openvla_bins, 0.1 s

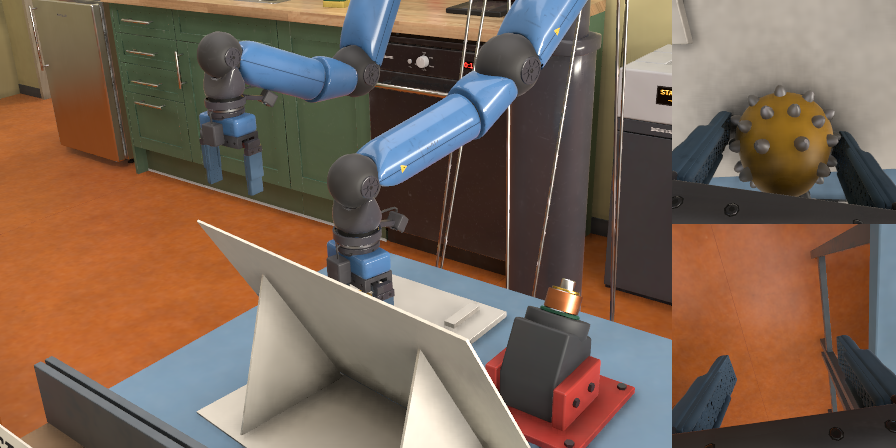R -179 -76 1496, 6 91 40, 76 22 -62, 94. L 39 144 1269, 6 91 40, 57 30 -77, 94. Camera 1449, -6 -91 -40

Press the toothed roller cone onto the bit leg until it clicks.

128 128 128 128 128 128 255 128 128 128 128 128 128 146
